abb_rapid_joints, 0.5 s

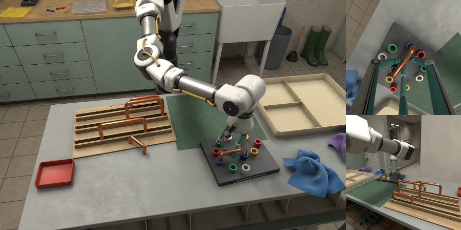R joints 57 60 -38 57 -116 98 31, 572 -573 58, 0 0 -100, -72 69 0, 0, tips 0 -7 199, 6 3 200, -5 3 199. Torso joints 378. Base. Camera 647 -1203 814, -33 65 -69, 89 46 1
MoveAbsJ [57.2,59.8,-37.9,56.5,-116.1,97.9,31.0], vmax, fine, tool0;
g_MoveTo 0.5;
Set_thumb [0.0,-7.0,199.2];
Set_index [5.8,3.4,199.5];
Set_middle [-5.3,3.3,199.3];
Set_torso [377.8];
Set_base [0.0,0.0,0.0];

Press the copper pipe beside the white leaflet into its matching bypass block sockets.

MoveAbsJ [57.2,59.5,-38.0,55.6,-116.5,97.2,30.4], vmax, fine, tool0;
g_MoveTo 0.0;
Set_thumb [0.0,-0.4,196.2];
Set_index [-3.6,-1.7,195.6];
Set_middle [2.8,-1.8,195.4];
